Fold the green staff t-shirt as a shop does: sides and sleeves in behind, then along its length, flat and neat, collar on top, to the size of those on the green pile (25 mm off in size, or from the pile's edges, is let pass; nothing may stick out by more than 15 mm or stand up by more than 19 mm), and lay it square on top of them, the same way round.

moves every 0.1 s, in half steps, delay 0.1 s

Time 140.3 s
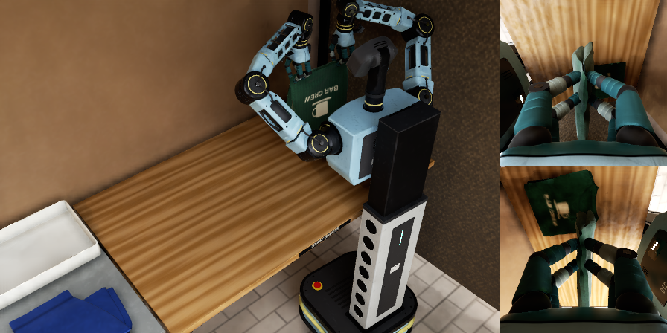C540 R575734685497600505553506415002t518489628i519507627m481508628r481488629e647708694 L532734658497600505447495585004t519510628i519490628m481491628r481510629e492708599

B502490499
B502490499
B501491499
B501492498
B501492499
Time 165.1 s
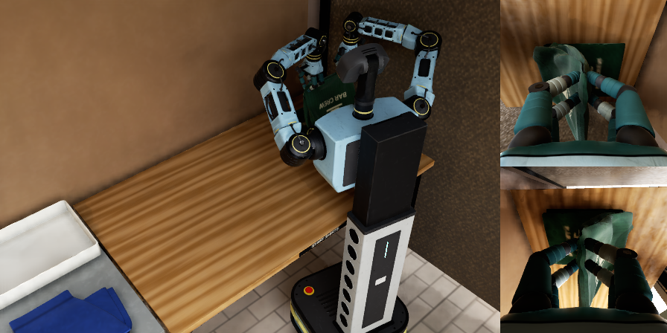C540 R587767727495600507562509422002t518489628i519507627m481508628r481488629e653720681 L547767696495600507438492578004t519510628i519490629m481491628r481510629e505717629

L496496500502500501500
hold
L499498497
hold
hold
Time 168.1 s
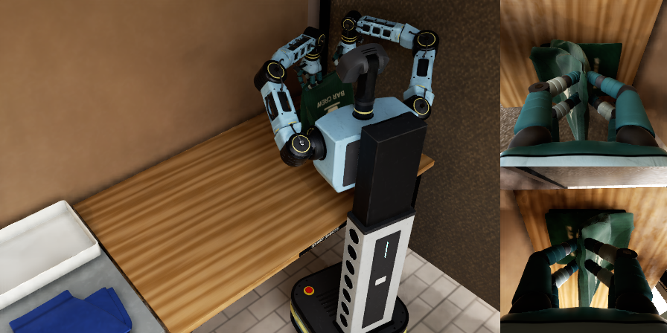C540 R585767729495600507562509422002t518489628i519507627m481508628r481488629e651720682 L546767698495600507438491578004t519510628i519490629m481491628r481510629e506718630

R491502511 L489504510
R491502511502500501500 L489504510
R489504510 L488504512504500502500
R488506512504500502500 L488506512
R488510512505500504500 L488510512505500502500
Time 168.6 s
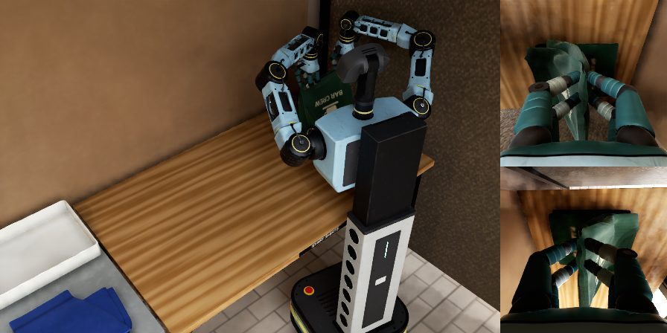C540 R583768733494600508562510422002t518489628i519507627m481508628r481488629e648721683 L543768701493599508438489578004t519510628i519490629m481491628r481510629e507719631

R487516514505500504500 L488516512
R487522514505500504500 L487522514505500502500
R486528516505500502500m500469478 L485528515505500502500
R485532515505500502500e486508507 L483534514505500504500
R485536515505500502500e486508507 L483538514505500504500
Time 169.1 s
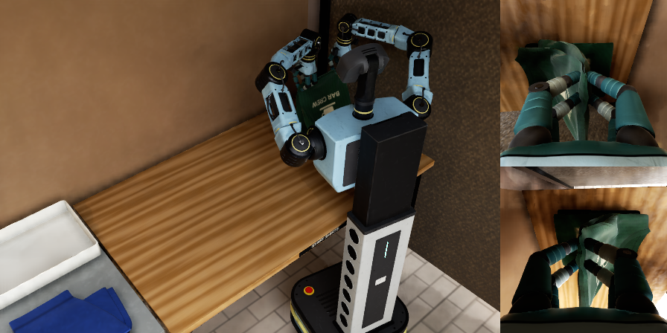C540 R581773736491599511562514422002t518489628i519507627m481508628r481488629e646723684 L541773704491599511438486577004t519510628i519490629m481491628r481510629e506721632

R483540514505498504500 L485540515
R485542515505500504500 L484542517505502502500
R484546517505500504500 L484546517505502502500
R484546517505500504500 L484546517505500502500
R484546517505500504500 L482548516505500504500
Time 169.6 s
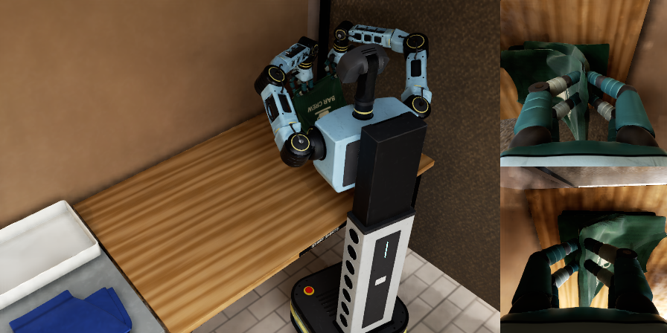C540 R577782740489598514561517423002t518489628i519507627m481508628r481488629e644726686 L537782709489598514439482577004t519510628i519490629m481491628r481510629e506726634

R484546517505500504500 L482546516505500504500
R484544517505500502500 L485546515505500504500
R485542515505500502500 L485542515505500502500e505518509
R485540515505500504500 L485540515505500502500
R485538515505500504500 L485536515505500502500
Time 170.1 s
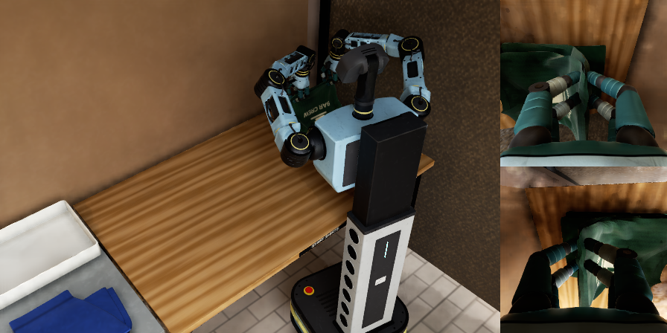C540 R574792745487598516561521423002t518489628i519507627m481508627r481488629e641730688 L534792713487598517439479576004t519510628i519490629m481491628r481510629e506730636

R485536515505500504500 L485536515505500502500
R485534515505500502500 L485534515505500504500
R485532515505500502500 L485534515
R485532515505500502500 L485532515505500504500
R485532515505500504500 L485532515505500502500
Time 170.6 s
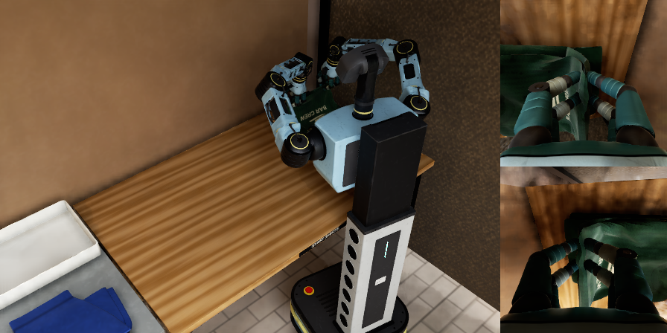C540 R571800749485597519560524424002t518489629i519507627m481508627r481488629e637734690 L531800717484597519439476576004t519510628i519490629m481491628r481510629e507734638

R485532515505500504500 L485534515505500502500
R485532513505500504500 L483532514505500502500
R486532516505500502500 L485532515
R485532515505498502500 L485532515505500502500
R485530515 L485532515505500504500
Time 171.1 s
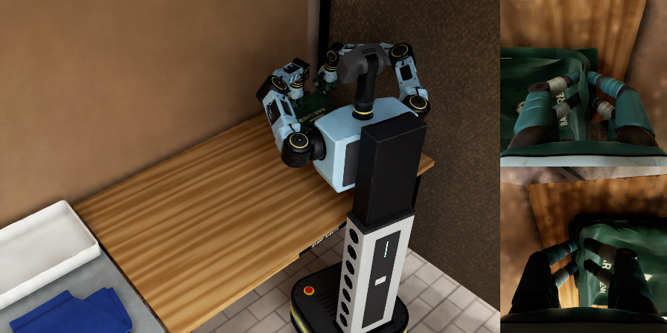C540 R567807753483596522560528425002t518488629i519507627m481508627r481488630e634739691 L527807721483596522440472575004t519510628i519490629m481491628r481510629e508739639

R485530513505500504500 L485532515
R485530513 L485530513505500504500
R487530514505500504500 L485530513
R486530516505500502500 L485530513505500502500
R487528514505500502500 L485528513505500502500
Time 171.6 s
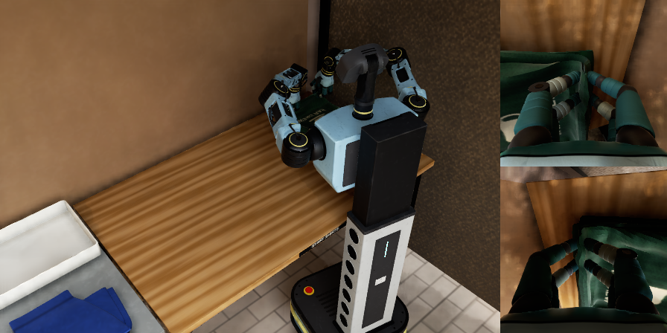C540 R564814756480595524559531426002t518488629i519507627m481507627r481488630e630744692 L524814725481595524440469574004t519510628i519490629m481492628r481511629e510744641

R490520508 L490520508
hold
hold
hold
hold
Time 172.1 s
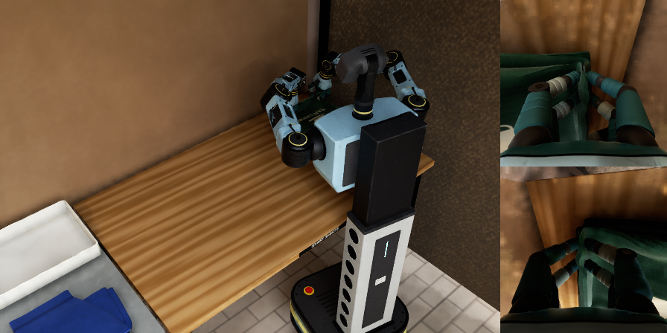C540 R563818758480595526559533426002t518488629i519506627m481507627r481488630e628745693 L523818727480594526441467574004t519510628i519490629m481492628r481511629e511747641

R498502499 L496504498
R497508501 L496508500
R495512502 L495514502
R495514502 L495514502500500500500
R495514502500500500500 L495514502
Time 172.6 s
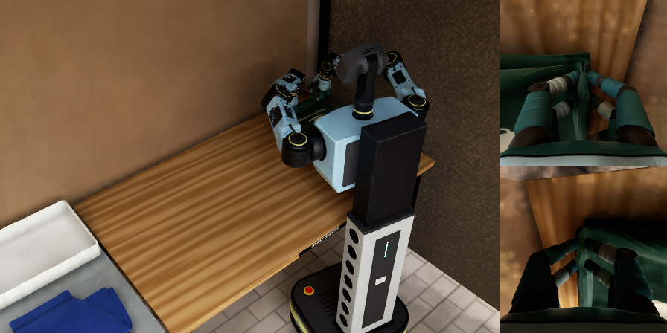C540 R562819759480595526559533426002t518488629i519506627m481507627r481488630e626747693 L522820727480595526441467574004t519510628i519490629m481492628r481511629e512749641

R497514503 L496514500498502499500
R497514503499500497500 L496514500
R495514502 L495514502
R495514502 L495516502
R496514500 L496516500
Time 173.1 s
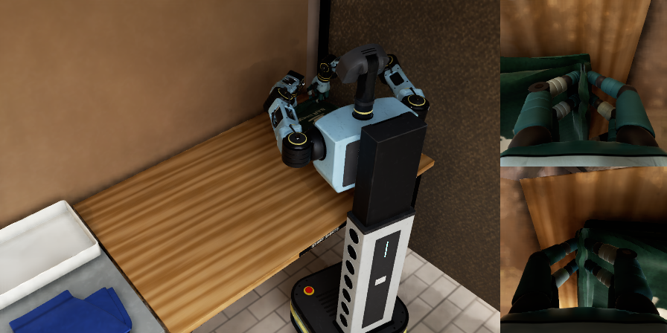C540 R561823760481595525559531426002t518488629i519506627m481507627r481488630e623750693 L521823728481595525441469574004t519510628i519490629m481492628r481511629e514752642

R497510501 L496512500
hold
hold
R499504497
hold
hold
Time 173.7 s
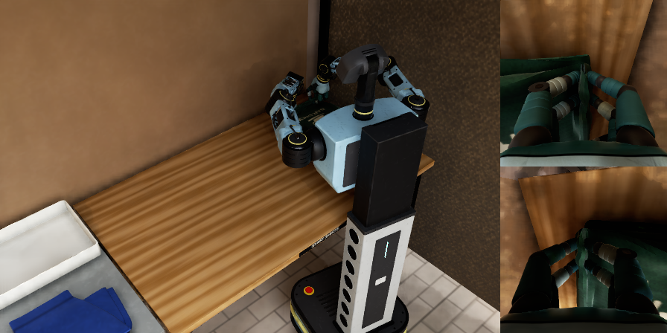C540 R561823760481595525559532426002t518488629i519506627m481507627r481488630e622751692 L521824729480595525441468574004t519510628i519490629m481492628r481511629e515754642

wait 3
R500500500 L499500497
R498498499 L498496499
R498496499
R497494501t501522488i500472481m500471481r500534477 L496494500t500480489i500532479m500530480r500467478
R497494501501500503500t501520490i500475484m500473484r500531480 L496496500502498501500t500482491i500529482m500527483r500470481
R497494503t501519490i500476485m500475484r500530481 L495494502t500483492i500527484m500525485r500472483
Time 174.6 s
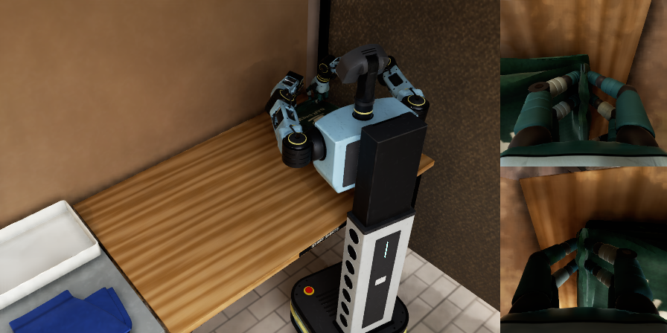C540 R561823761481595525559531426002t518488629i519506627m481507627r481488630e622751692 L521823729480595525441468574004t519510628i519490629m481492628r481511629e515753642

R494496504503500503500t500514494i500483491m500482491r500523488 L494496504504500502500t500488495i500520490m500518490r500479489
R494496504t500502500i500499500m500499500r500506497 L492496503t500501500i500503498m500502499r500496498
R493496506504500502500t500493502i500512503m500511503r500494501 L492498503504500502500t500509502i500492502m500490502r500508501
R494496504504500502500t500490502i500516504m500515504r500490501 L492498503503500503500t500511503i500488503m500487503r500511502
R494496504504500502500t500488501i500518503m500518503r500488501 L495496502503500503500t500514502i500485502m500484502r500514501
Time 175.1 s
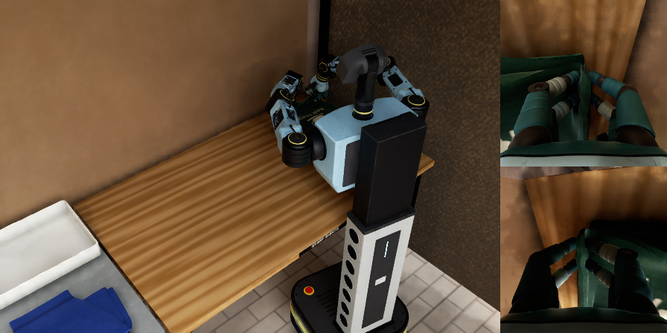C540 R560822762479594526558534426012t518484631i519512629m481512629r481485630e621751692 L520822731479594526441467574012t519515630i519487629m481487629r481515630e515754642

R495494502504500502500t500492501i500515502m500512502 L496494500503500503500t500509501i500486501m500486502r500510501
R498492499504500502500t500495500i500514500m500510500r500494500 L496492498504500502500i500486500m500486501
R499486497505500502500t500497500i500512500m500508500r500496500 L497488497505500502500t500503500i500487500m500487500r500503500
R502478496i500510500m500507500 L500480496t500501500
R500468496505500504500t500498500i500507500m500506500r500498500 L500470496505500504500t500502500i500492500m500491500r500502500
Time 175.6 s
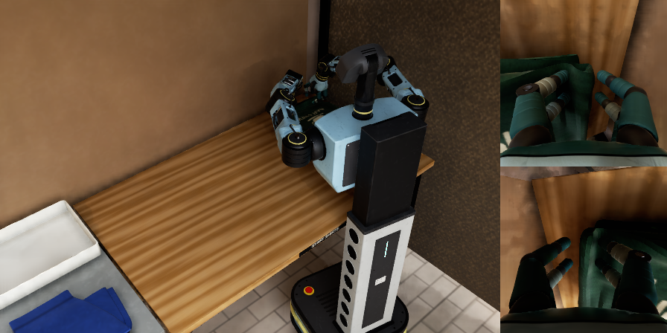C540 R559820763478593529558537427043t518473631i519532631m481529631r481473631e622750692 L519820732477593529442463573043t519527631i519468631m481468631r481526631e514752642

R502462496m500502500e510478498 L500462496i500495500m500495500
R502460496t500498500i500497500m500499500r500498500e503478499 L501460494t500502500i500502500m500502500r500502500
R503458493498500499500t500499500i500494500 L501458492499500497500i500506500m500506500
R505460489494500495500t500499500r500498500 L503460488494500495500i500506500r500502500
R507460484492500494500t500499500 L506460481493500492500t500501500
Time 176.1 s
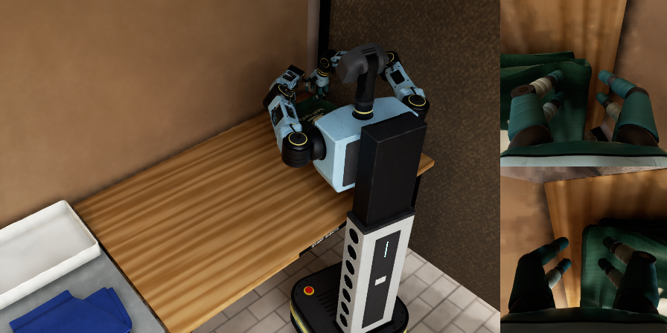C540 R559813763477593530557538427045t518471631i519532631m481530631r481472631e624745692 L519813731476593530442462572045t519529631i519468631m481467631r481528631e513746642

R512462477491498491500i500499500m500501500r500498500 L511462476491500491500t500502500i500501500m500501500r500502500
R518460471491500491500t500499500m500501500 L512462468491500491500
R523460464489500491500t500498500i500501500 L517460462491500491500i500499500r500502500
R527460459491500491500r500499500 L520460454490500493500
R529460454490500493500t500498500m500501500r500498500 L525460450488500492500t500501500m500499500r500502500
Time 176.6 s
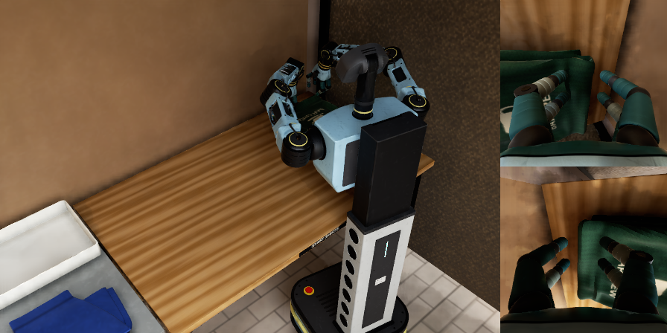C540 R563805758482596523560529425044t518470631i519530631m481531631r481470631e628739692 L522805726482595524440470574045t519530631i519470631m481470631r481530631e509740640

R535460450490500493500i500501500 L527460444488500492500i500499500
R538458445488500492500t500499500i500502500m500502500 L530460439489500491500t500502500i500498500m500498500
R542458440489500491500t500499500 L532460433491500491500r500501500
R544458436489500491500t500499500i500502500m500502500r500498500 L535458428489500491500m500498500r500502500
R545458433489500491500t500499500 L538458425488500492500
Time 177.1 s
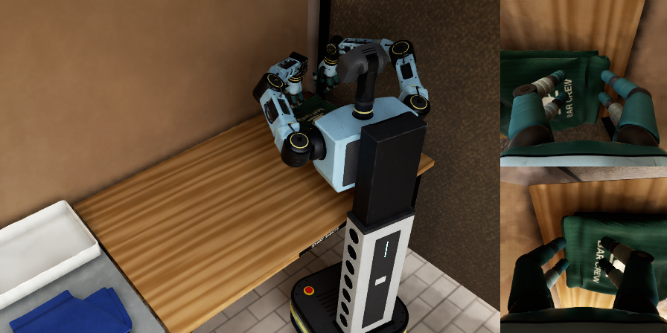C540 R571797747487598517561521424048t518468631i519532631m481532631r481468631e638732689 L529797714487598517439479576048t519532631i519468631m481468631r481532631e502731635

R545460433488500492500r500499500 L539458428488500492500r500501500
R534470449 L528470447
L514484469
hold
hold
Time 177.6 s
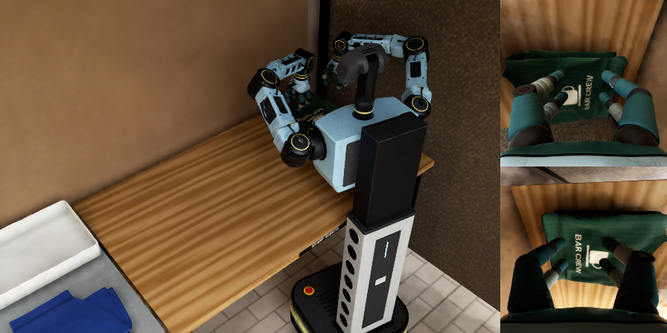C540 R578790737490599512562515423049t518467631i519533631m481533631r481467631e646729687 L535790703491599512438485577049t519532631i519468631m481467631r481533631e499726632

hold
hold
R511516481499500497500t500497500i500503500m500503500r500497500e503498497 L517516486499500497500t500503500i500497500m500497500r500503500
R522534466497500497500t500494500i500506500m500506500r500494500 L535534476497500497500t500506500i500494500m500494500r500506500
R529548456494500495500t500494500 L544550469495500496500i500494500
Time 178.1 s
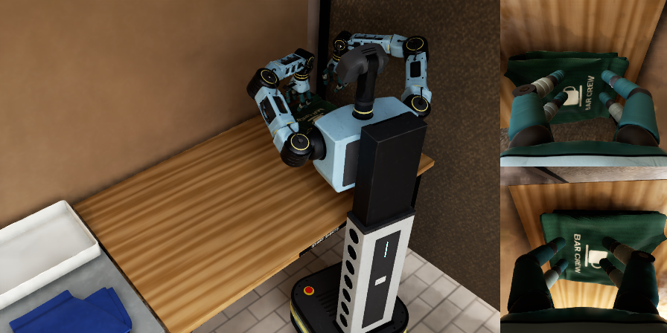C540 R579792736491599511562514423051t518466631i519534631m481534631r481466631e647728686 L536792702492599511438486577051t519534631i519467631m481466631r481534631e500727632

R530550457494500495500t500495500i500505500m500505500r500495500 L546550470494500495500t500505500i500495500m500495500r500505500
R527550459494500495500t500495500i500505500m500505500r500495500 L544550471494500495500t500505500i500494500m500495500r500505500
R523548462494498495500t500495500i500506500m500506500r500494500e523528504 L538548473494500495500t500505500i500494500m500494500r500506500
R522544466494500495500t500495500i500506500m500506500r500494500e517530506 L533546475494500495500t500506500i500494500m500494500r500506500
R518542469494500495500t500495500i500506500m500506500r500494500 L529542480494500493500t500505500i500494500m500494500r500506500
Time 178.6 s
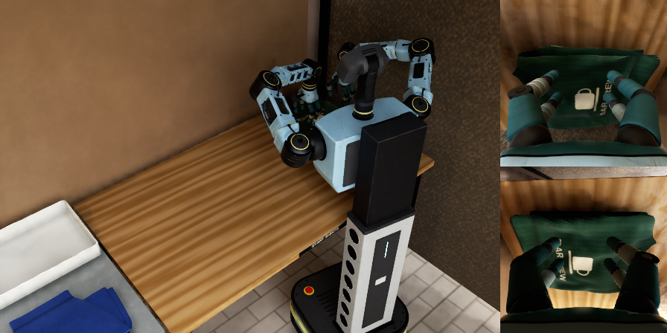C540 R585803728495600507562508422067t518458631i519542631m481542631r481458631e653733686 L546803697495600506438492578068t519542631i519458631m481458631r481542631e502731635

R515540476494500495500t500495500i500506500m500506500r500494500 L523542482494500493500t500505500i500494500m500494500r500506500
R510538483494500495500i500504500m500504500r500496500 L517538486495500496500i500496500r500504500
R506536487495500496500 L511538490495500496500
R504534491497500497500 L508536493
R503532493497500497500 L504534495
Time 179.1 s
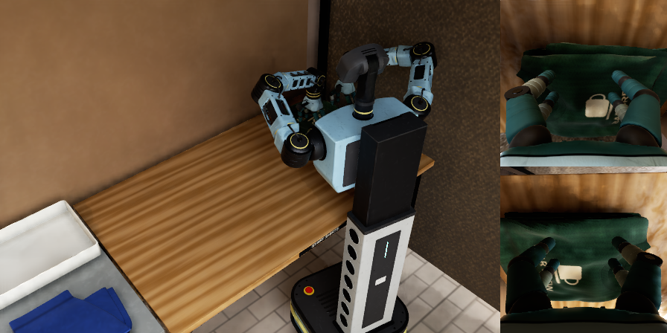C540 R588811724498600502562503422079t518452631i519548631m481548631r481453631e653736687 L550812694498600502438497578079t519547631i519453631m481452631r481547631e503736637

R503530493 L502532495499500497500
R501530494 L502530496
R501528494498500499500 L502528496497500497500
R500526496e494524508 L502526496
R502522496499500497500e497526507 L500524496
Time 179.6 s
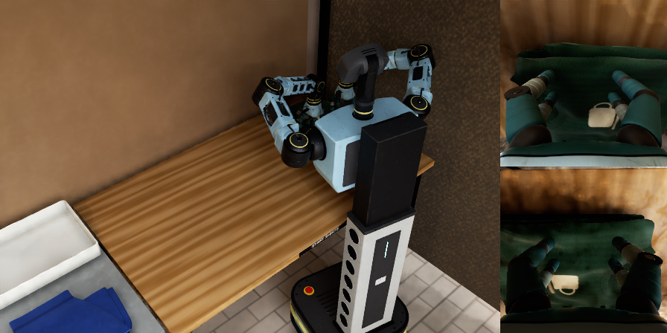C540 R588818723500600501562501422079t518452631i519548631m481548631r481452631e652739688 L551818693500600501437499578079t519548631i519452631m481452631r481548631e503740638

R501514498e498520505 L500518496
R501506498498500499500e497510503
R499500497
hold
hold
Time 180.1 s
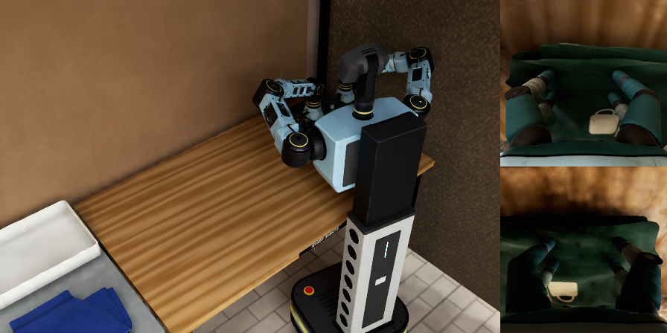C540 R589821723501600499562499422079t518452631i519548631m481548631r481452631e652741689 L551821693500600500438500578079t519548631i519452631m481452631r481548631e504741638

hold
R497498497 L497500497
R495500496 L495500496
R496500494 L494500495
R496500494 L494500493
R496500494 L494502493
R494500493 L494502493
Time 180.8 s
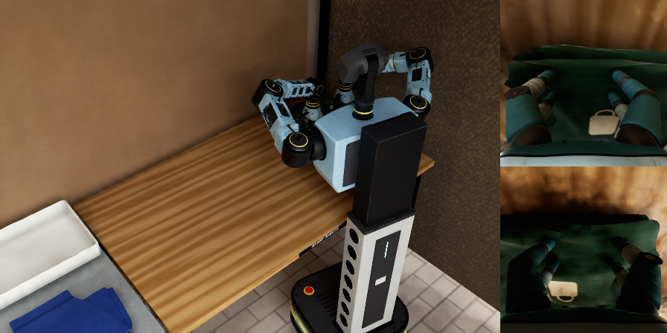C540 R588821723501600499562499422079t518452631i519548631m481548631r481452631e652741689 L551822693500600500438500578079t519548631i519452631m481452631r481548631e503741638

L492502494
R495500496
R497498497 L496500494
R497498497 L498500495i500499500
hold
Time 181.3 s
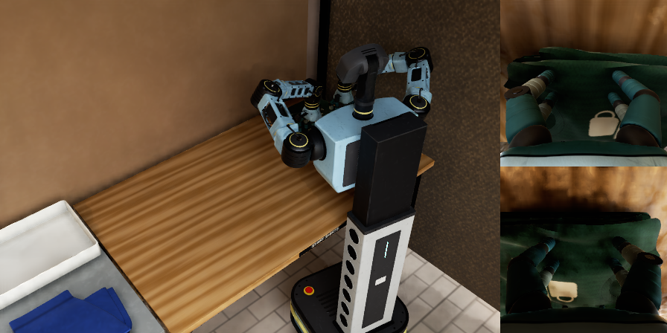C540 R587821722501600499562499422079t518452631i519548631m481548631r481452631e651741689 L550822692500600500438500578079t519548631i519452631m481452631r481548631e502740638

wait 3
R499502497 L499502497
R499506497 L499506497
R499508497 L499508497i500499500
R499508497 L499508497t499501500
R501508498 L499508497
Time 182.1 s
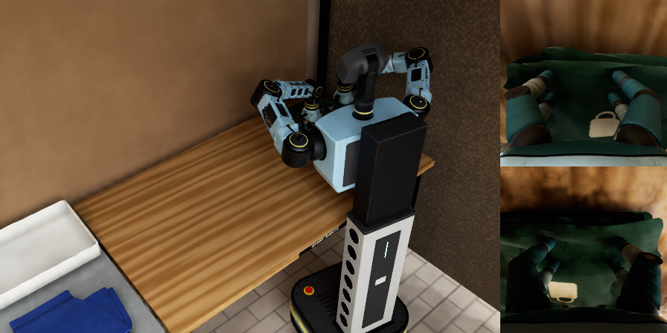C540 R587822722501600499562499422079t518452631i519548631m481548631r481452631e651742689 L549823692500600500438500578079t519548631i519452631m481452631r481548631e502741638

R501508498 L499510497
hold
R499502497
Lt501501499r500501500
hold
Rr500499500
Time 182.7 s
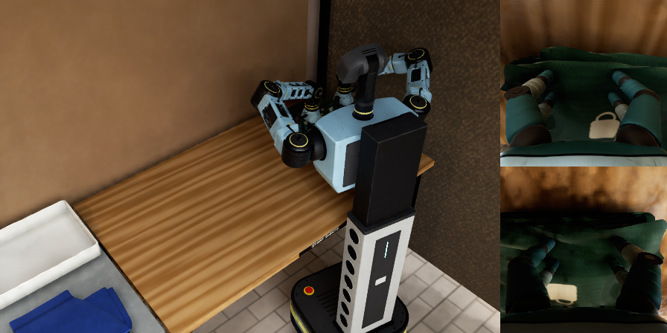C540 R587823722500600499562499422079t518452631i519548631m481548631r481452631e651742689 L550824692500600500438500578080t519548630i519452631m481452631r481548631e502742638

hold
Rt500499500i500501500m500501500
hold
Lt500501501
L499502497m500499500
R501498498 L499498497
R502498501 L501498498r500501500
R504498502 L502500501
R504500502 L504500502r500501500
R505500502 L505500502
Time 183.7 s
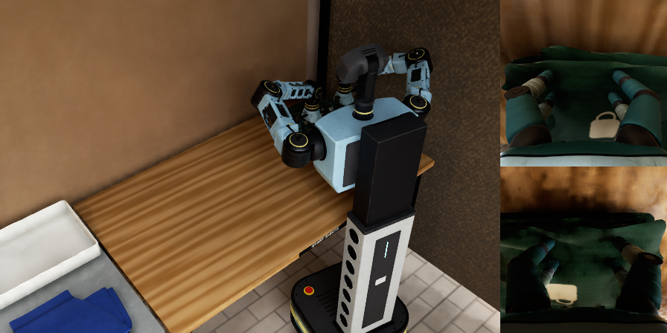C540 R588823722500600499562499422080t518452631i519548631m481548631r481452631e651742689 L550824692500600500438500578081t519548631i519452631m481452631r481548631e502742638

R505500502t501500499m500501499 L507500503m500499500
R507500503 L506502505
R505500502 L505502502t500500499
Rm500499500
hold
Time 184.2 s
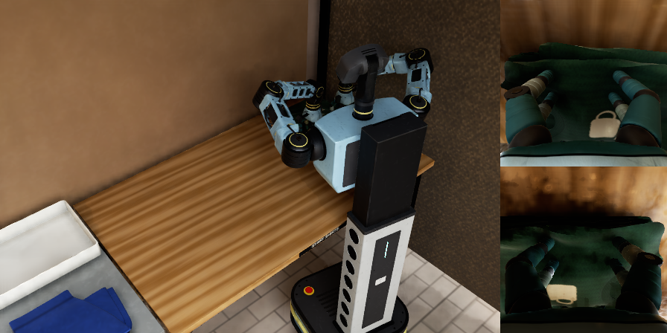C540 R589823723500600499563499422080t519452630i519548631m481549630r481452631e652742689 L551824693500600500438500578081t519549631i519452631m481451631r481549631e504742639

Rm500499501 Lt500499500
Rt500501501
Lt500499501
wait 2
L501488498
L501476498r500499500
L501472498
L499476497t500506500i500494500m500494500r500505500
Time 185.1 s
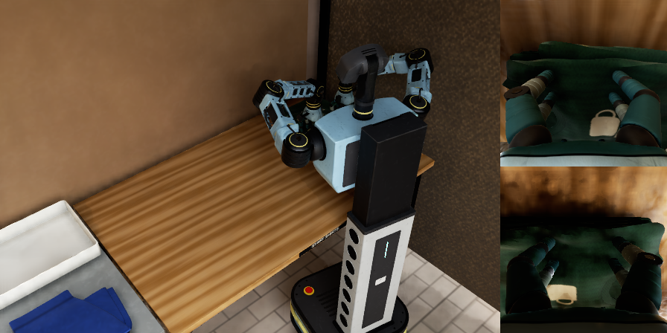C540 R589823723500600499563499422080t519452631i519548631m481548631r481452631e652742689 L551821693500600500438500578080t519548631i519451631m481451631r481549631e504741638

Rt499500500 L500484496502500501500
L503492493503500503500t500506500r500506500
L508498488505500504500t500508500i500492500m500492500r500509500
L511500485505500504500i500494500m500494500r500507500
L515498481506500505500t500511500i500489500m500489500r500512500
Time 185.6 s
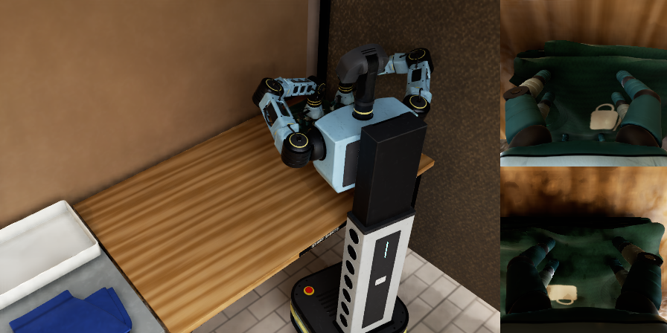C540 R589823723500600499563499422080t518452631i519548631m481548631r481452631e652742689 L552819692498600502438497578100t519558631i519442631m481442631r481558631e504738638

Rt501500500 L516498479506500505500
Li500494500m500494500r500506500
L507500490
hold
hold
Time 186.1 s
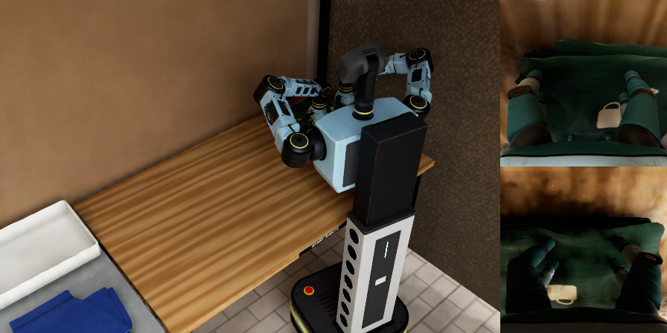C540 R589823723500600499563499422080t519452631i519548631m481548631r481452631e652742689 L555819690496600505438493578112t519566631i519434631m481434631r481566631e505737638

hold
Rt500499500
hold
L500498500
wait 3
R501498498 L499508497
Rt501500500 L499516497502500501500
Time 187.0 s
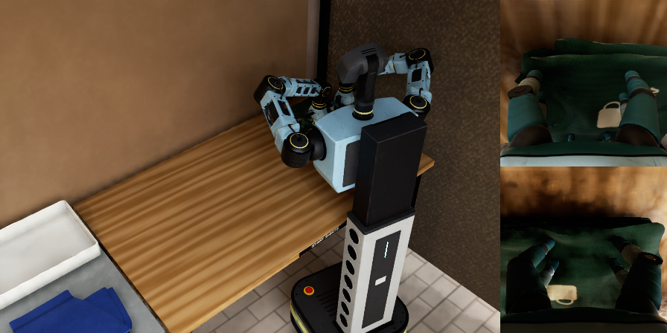C540 R589823723500600499563499422080t518452631i519548631m481548631r481452631e652742689 L555819690496600505438493578112t519566631i519434631m481434631r481566631e505737638

Rr500500499 L499522497
R499498497 L499522497504500502500
Ri500500499r500501500 L499520497
Ri500500499r500500501 L500516496504500502500
Ri500499500r500500501 L499512497
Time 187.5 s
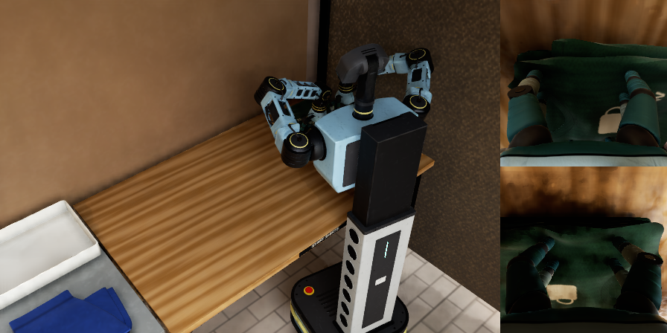C540 R589823723500600499563499422080t519452631i519548631m481548631r481452631e652742689 L555824690495600507438492578112t519566631i519434631m481434631r481566631e506738638

Rt499500500i500500501 L499508497503500503500
Ri500500501
L499506497
Rt500501500 L498506495
R497498497 L496506494
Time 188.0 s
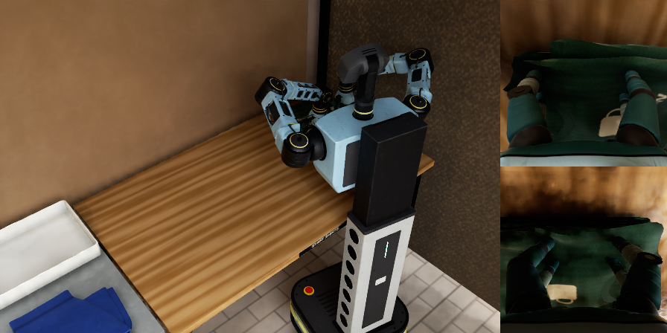C540 R589823723500600499563499422080t518452631i519548631m481548631r481452631e652742689 L555824690494600507438491578112t519566631i519433631m481434631r481566631e506739639

R495498496 L494506493
L493506492
R494498493 L492504490
R494498493 L490504489
R493498492 L488504488i500501501
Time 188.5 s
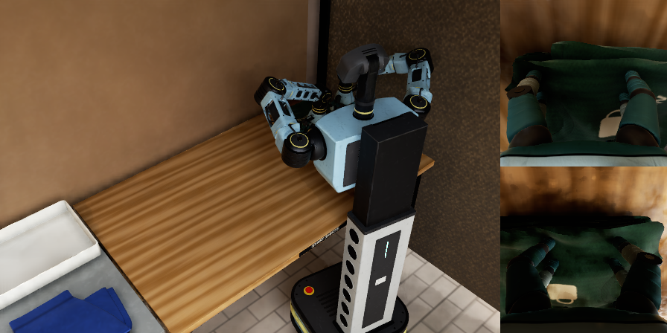C540 R588823723500600499562499422080t518452631i519548631m481548631r481452631e652742689 L554824689494600507437491577112t519566631i519433631m481434631r481566631e505738638

R493500492 L487506490
L491506491i500502501
hold
Li500503501
Rt500499500 Li500503501
Lt500500499i500504501m500502500
hold
Lm500502501
L495504496
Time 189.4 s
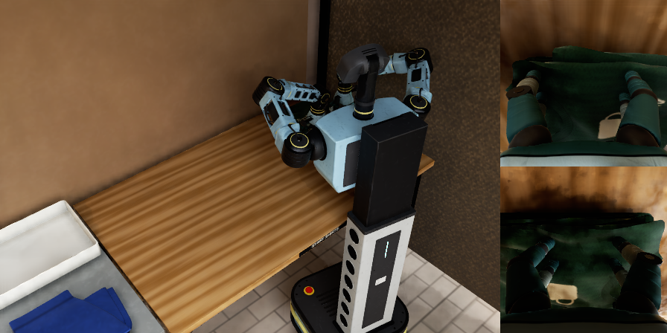C540 R587823722501600499562499422080t518452631i519548631m481548631r481452631e651742689 L553824688494600507437491577112t519566630i519433630m481434631r481566631e504738638

Li500504502
Rr500500499 Lt500500501
hold
Li500505502
Rt501500500 Lm500502501
L495504496502502501500
Rr500500501 L494504493
Rt500501500 L493504492i500505502
